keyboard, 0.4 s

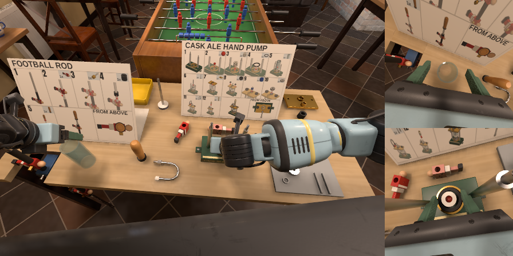R 114 527 312, 4 82 57, 100 0 -6, 56. L -393 436 276, -4 88 47, 100 0 9, 85. Base. Camera 581, 0 81 59, 100 0 0

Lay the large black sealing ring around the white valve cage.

R> z14
